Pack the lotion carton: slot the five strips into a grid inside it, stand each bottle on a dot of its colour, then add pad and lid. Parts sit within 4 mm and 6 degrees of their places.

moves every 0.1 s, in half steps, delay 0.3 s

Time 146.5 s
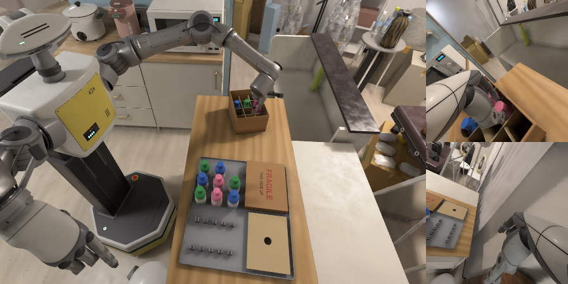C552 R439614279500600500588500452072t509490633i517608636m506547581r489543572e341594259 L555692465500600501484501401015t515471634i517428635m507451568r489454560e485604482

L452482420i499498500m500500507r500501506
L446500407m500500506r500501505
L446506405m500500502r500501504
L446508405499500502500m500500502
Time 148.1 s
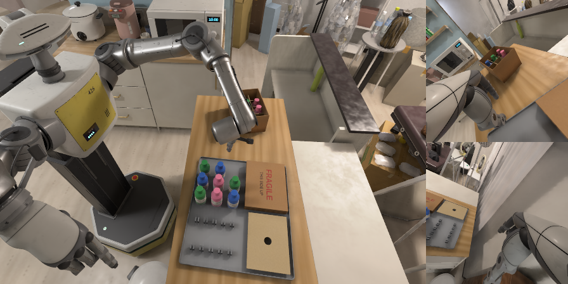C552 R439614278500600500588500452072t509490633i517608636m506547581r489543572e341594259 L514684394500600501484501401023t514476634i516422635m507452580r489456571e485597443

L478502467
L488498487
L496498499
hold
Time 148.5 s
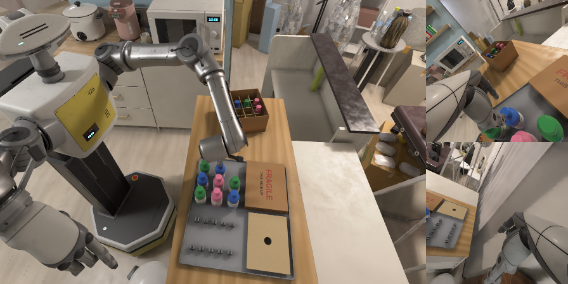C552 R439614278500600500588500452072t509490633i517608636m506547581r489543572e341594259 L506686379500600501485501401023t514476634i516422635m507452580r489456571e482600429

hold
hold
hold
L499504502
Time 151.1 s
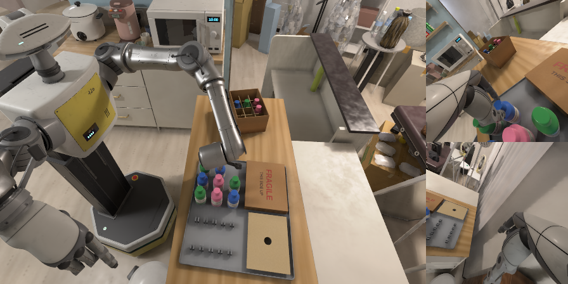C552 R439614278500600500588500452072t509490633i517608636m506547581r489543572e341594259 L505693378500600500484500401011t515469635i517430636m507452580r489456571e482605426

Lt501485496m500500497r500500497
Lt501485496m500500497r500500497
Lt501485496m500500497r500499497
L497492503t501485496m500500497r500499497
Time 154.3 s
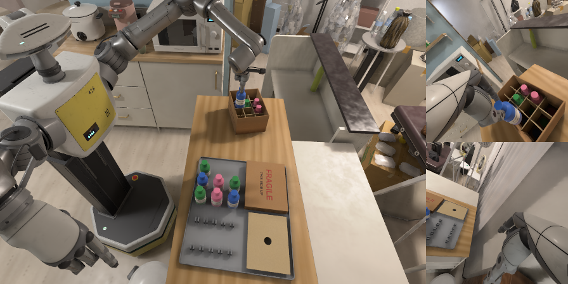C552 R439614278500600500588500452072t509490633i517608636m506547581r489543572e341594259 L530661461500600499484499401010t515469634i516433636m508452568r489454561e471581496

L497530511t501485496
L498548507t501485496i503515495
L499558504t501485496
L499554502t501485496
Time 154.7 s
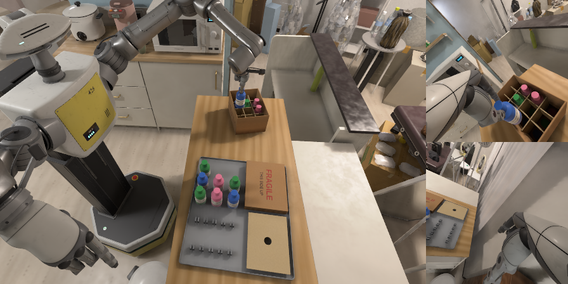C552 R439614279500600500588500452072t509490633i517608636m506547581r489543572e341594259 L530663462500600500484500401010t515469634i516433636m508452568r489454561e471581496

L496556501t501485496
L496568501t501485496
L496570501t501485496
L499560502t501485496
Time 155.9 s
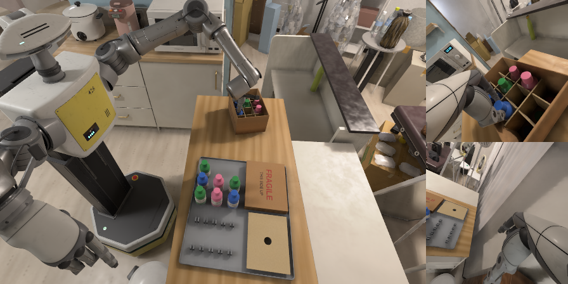C552 R439614279500600500588500452072t509490633i517608636m506547581r489543572e341594259 L530693463500600501484501401011t515469634i517433636m507452568r489454561e479596492

Lt499504500i500495500
hold
Lm500500501r500500501
Lt500499500m500501506r500502505
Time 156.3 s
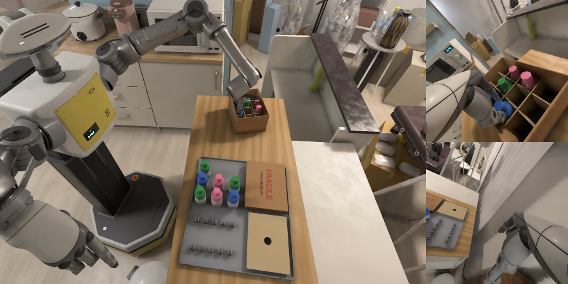C552 R439614278500600500588500452072t509490633i517608636m506547581r489543572e341594259 L530694463500600501484501401014t515472635i517431636m507452568r489454561e479596492

Li499499500r500501506
Lm499500506r500501506
Lm499500506r500501506
Lm499500506
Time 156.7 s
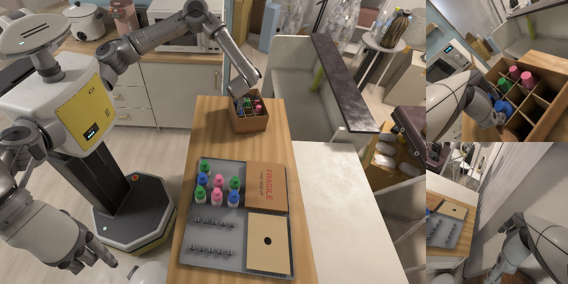C552 R439614279500600500588500452072t509490633i517608636m506547581r489543572e341594259 L530694463500600501484501401019t514475635i517426636m507452569r489454562e479596493

Lm500501504r500501503
L498490501m500500502
L498476501m500500501r500500501e498486494
L495456495t500502500i500498500m500500501
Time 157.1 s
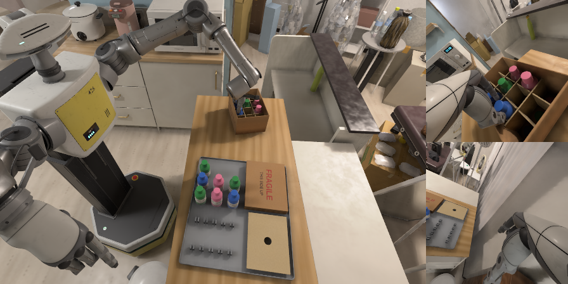C552 R439614278500600500588500452072t509490633i517608636m506547581r489543572e341594259 L530694463500600501484501401018t515473635i516425636m507453577r489456570e479596493

L489432484500502500500t500504500i500497500
L476438459500508500500
L462468426500516500500
L452496406501520502500
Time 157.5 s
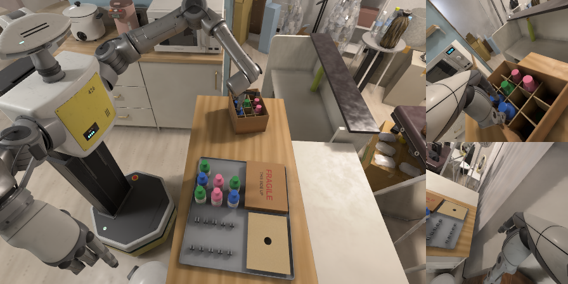C552 R439614279500600500588500452072t509490633i517608636m506547581r489543572e341594259 L530688462500600500484500401018t515473635i516425636m507453579r489457571e478593493

L450506398501520502500e518492432
L451506400500520500500
L449506402500520500500
L447506403498520501500
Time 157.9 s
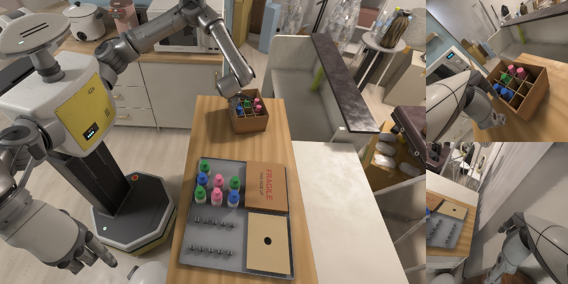C552 R439614278500600500588500452072t509490633i517608636m506547581r489543572e341594259 L521681445500600501472501404023t514477635i517423636m507453580r489457571e478588487

L447506403498520501500
L447506403499518502500
L449506402499518502500e505502415
L451506402498520501500
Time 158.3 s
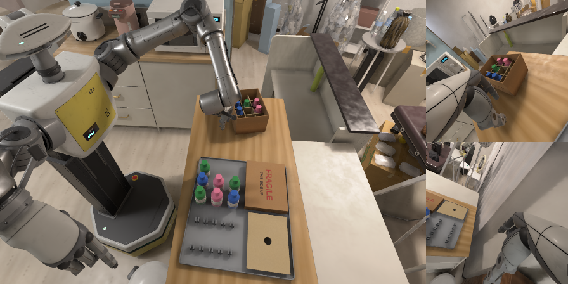C552 R439614278500600500588500452072t509490633i517608636m506547581r489543572e341594259 L510682422501600501458501409023t514477635i517423636m507453580r489457571e482587471

L449506402498520501500
L450506406498520501500
L452506412498518501500
L461504428498514501500
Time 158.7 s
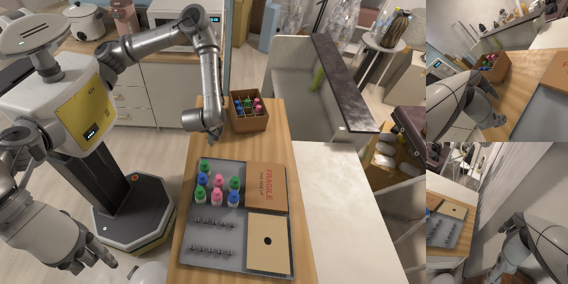C552 R439614278500600500588500452072t509490633i517608636m506547581r489543572e341594259 L499684400500600501445501417023t514477635i517423636m507453580r489457571e482587452

L474502451498510501500
L487500475498506499500
L494500493
hold
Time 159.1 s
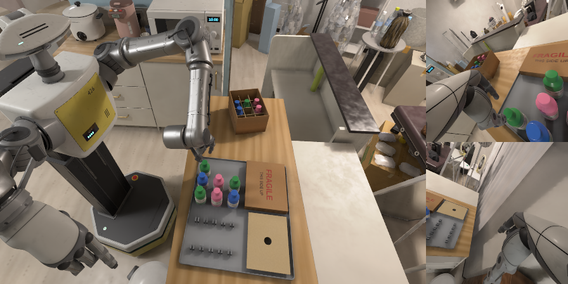C552 R439614278500600500588500452072t509490633i517608636m506547581r489543572e341594259 L489686382500600501435501424023t514477635i517423636m507453580r489457571e480590435

hold
hold
L499504502
L499512502
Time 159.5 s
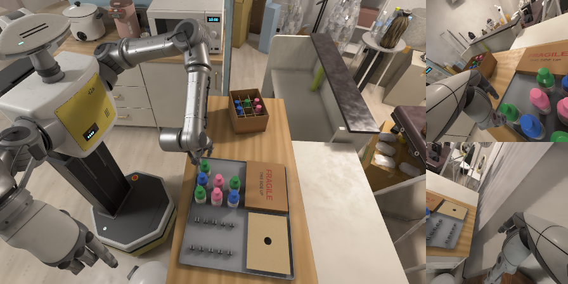C552 R439614278500600500588500452072t509490633i517608636m506547581r489543572e341594259 L488686380500600500434500425023t514477635i517423636m507453580r489457571e480590432

L499524502
L499530502
L499524502
L501516502
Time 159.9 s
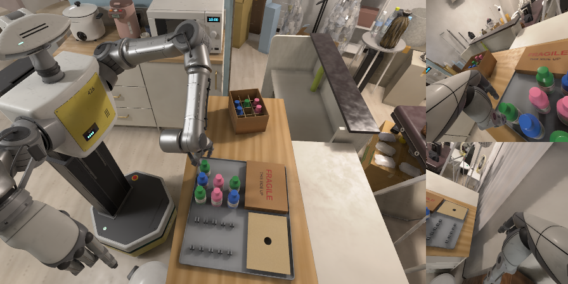C552 R439614278500600500588500452072t509490633i517608636m506547581r489543572e341594259 L488688380500600500434500425023t514477635i517423636m507453580r489457571e480591432

hold
hold
Lt501496500i500504500
Lt501493500i499507500
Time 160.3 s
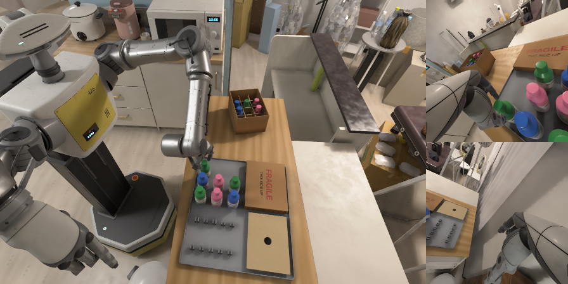C552 R439614278500600500588500452072t509490633i517608636m506547581r489543572e341594259 L489693380500600500434500425023t514477635i517423636m507453580r489457571e481595430

Lt501493500
Lt501494500i500508500
Lt501495500i501508500
Lt501496500i501506499
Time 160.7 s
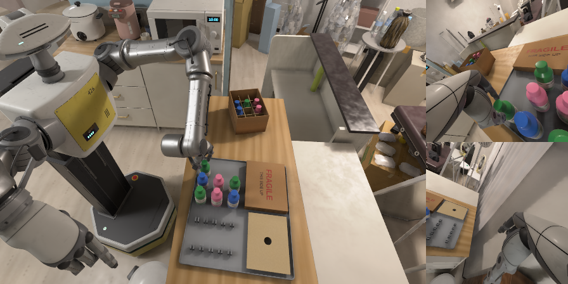C552 R439614278500600500588500452072t509490633i517608636m506547581r489543572e341594259 L489693380500600500434500425016t515472635i516427636m507453580r489457571e481595430

Lt500496499i501506498
Lt501491497i502511496m500500498r500500498
Lt501485495i502515495m500500496r500500497
Lt501484495i502515495r500500497
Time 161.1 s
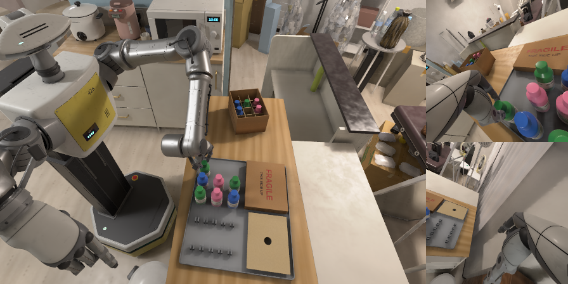C552 R439614278500600500588500452072t509490633i517608636m506547581r489543572e341594259 L489693380500600500434500425011t515470635i516431636m507453580r489457571e481595430

Lt502484496m500500497r500500497
Lt501485496m500500497r500500497
Lt501485496m500500497r500500497
Lt501485496m500500497r500500497
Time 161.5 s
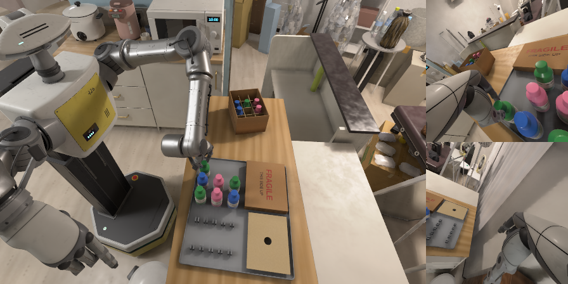C552 R439614278500600500588500452072t509490633i517608636m506547581r489543572e341594259 L489693380500600500434500425010t515469634i516433636m507453576r489456568e481595430

Lt501485496m500500497r500499497
Lt501485496m500500497r500499497
Lt502485496m500500497r500499497
Lt502484496m500500497
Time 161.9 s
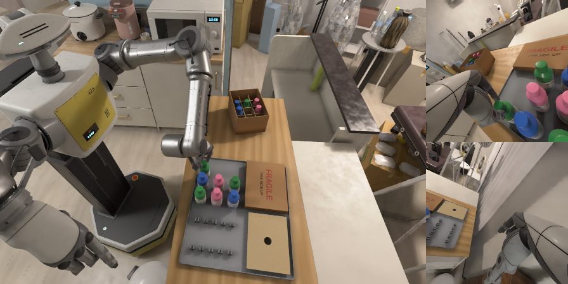C552 R439614278500600500588500452072t509490633i517608636m506547581r489543572e341594259 L489693380500600500434500425010t515469634i516433636m507453573r489456565e481595430

Lt502484496m500499497r500499498
Lt502485496
hold
hold
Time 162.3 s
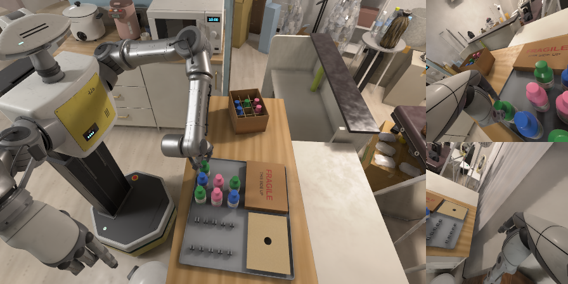C552 R439614278500600500588500452072t509490633i517608636m506547581r489543572e341594259 L489693380500600500434500425010t515469634i516433636m507453570r489455562e481595430

L499482504
L499464504
L497434503
L499408502e482442518
L500394506
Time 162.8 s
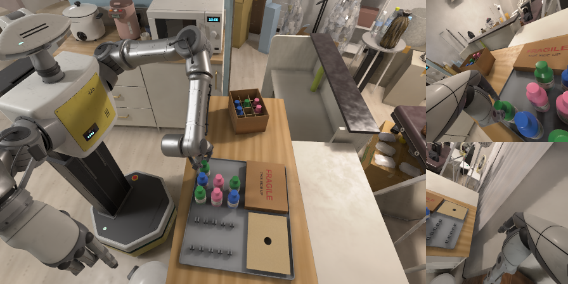C552 R439614278500600500588500452072t509490633i517608636m506547581r489543572e341594259 L489692380500600500434500425010t515469634i516433636m507452568r489454560e481594431

L506392515
L522412540
L540436568501500502500
L554466588
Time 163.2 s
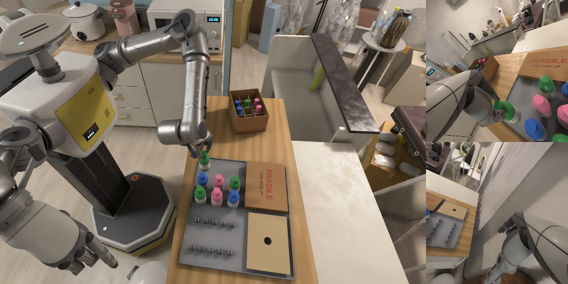C552 R439614278500600500588500452072t509490633i517608636m506547581r489543572e341594259 L489674380501600500434500425010t515469634i516433636m507452568r489454560e477583436

L559490596
L557500598e501500583
L557500596e496502580
L557498596e494506581
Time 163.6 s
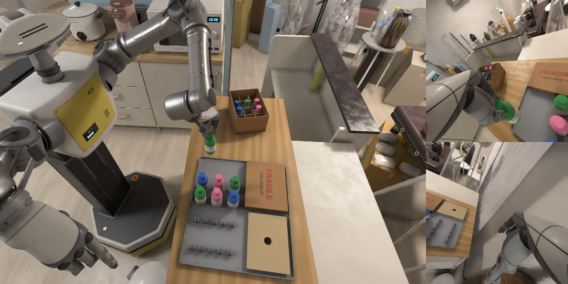C552 R439614278500600500588500452072t509490633i517608636m506547581r489543572e341594259 L497660393500600500434499425010t515469634i516433636m507452568r489454560e476575452

L557500596e493510579
L559500597e490512576
L559500597e487514570
L557498598e486514566
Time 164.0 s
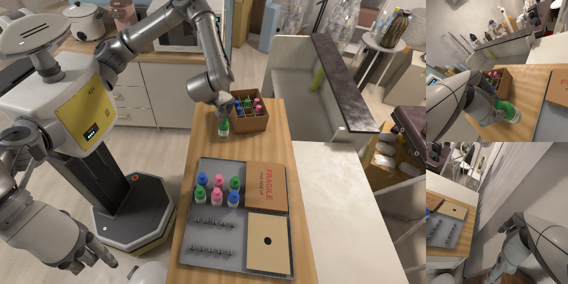C552 R439614278500600500588500452072t509490633i517608636m506547581r489543572e341594259 L510660413499600500434499425010t515469634i516433636m507452568r489454560e476576472

L557498596e485514563
L557498598e485516556
L559498596e485518550
L555498590e487518543
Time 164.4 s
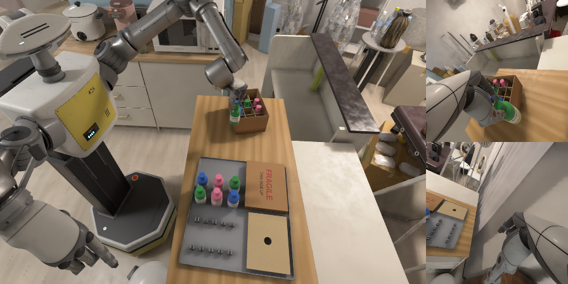C552 R439614278500600500588500452072t509490633i517608636m506547581r489543572e341594259 L524660434499600500434499425010t515469634i516433636m507452568r489454560e473578489

L549500584e490516536
L537498562
L522498540
L509498516
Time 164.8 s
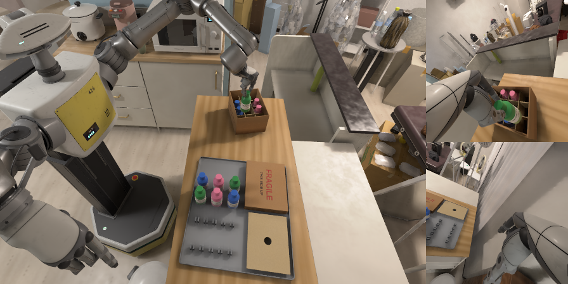C552 R439614279500600500588500452072t509490633i517608636m506547581r489543572e341594259 L537661455499600500434499425010t515469634i516433636m507452568r489454560e469582501

hold
L498496499
hold
hold
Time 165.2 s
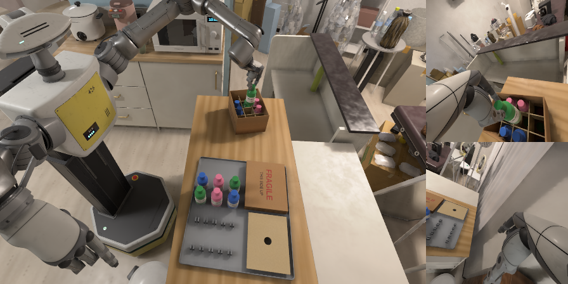C552 R439614279500600500588500452072t509490633i517608636m506547581r489543572e341593259 L543661464499600500434499425010t515469634i516433636m507452568r489454560e468584505

hold
L498498501
L498498499
hold
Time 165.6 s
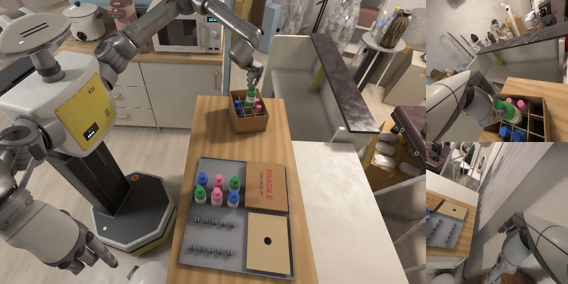C552 R439614279500600500588500452072t509490633i517608636m506547581r489543572e341593259 L543661464500600500434500425010t515469634i516433636m507452568r489454560e468583505

hold
hold
L496508501
L494524500
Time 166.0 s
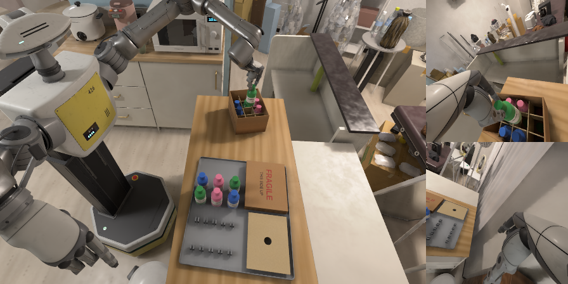C552 R439614279500600500588500452072t509490633i517608636m506547581r489543572e341593259 L543661464500600500434500425010t515469634i516433636m507452568r489454560e468583505

L496542499
L498556501
L498556501
L497554503
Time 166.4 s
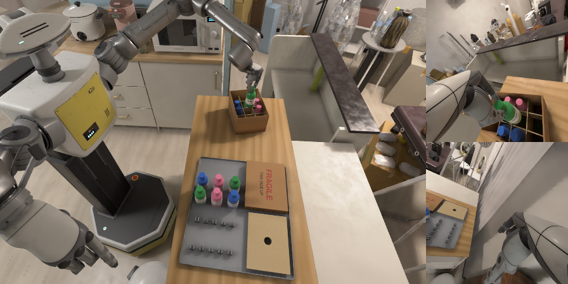C552 R439614279500600500588500452072t509490633i517608636m506547581r489543572e341593259 L543665464500600500434500425010t515469634i516433636m507452568r489454560e468584505

L497560503
L496570501
L496566501e520528482
L498554501e516520483
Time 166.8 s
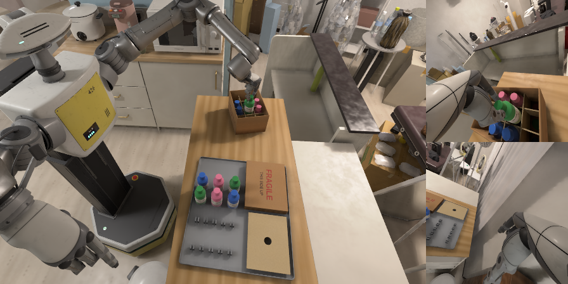C552 R439614279500600500588500452072t509490633i517608636m506547581r489543572e341593259 L543678464499600500434500425010t515469634i516433636m507452568r489454560e472589503

L498534501
L497520503t502488497i502511497r500499500
L497508503t501496499i501504499
Lt500501500i500499500r500501500
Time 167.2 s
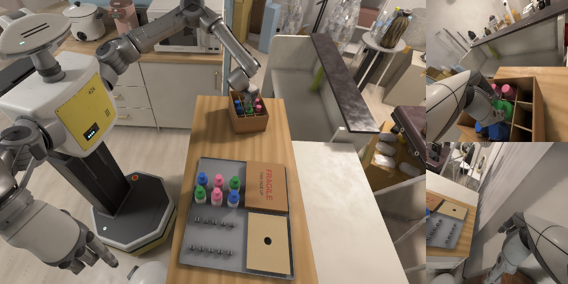C552 R439614279500600500588500452072t509490633i517608636m506547581r489543572e341594259 L543692463499600500434500425010t515469634i516433636m507452568r489454560e475595500

Lr500501500
Lt500501500
Lt500501500i500499500
Lt500503500i500497500
Lt499504500i499496500
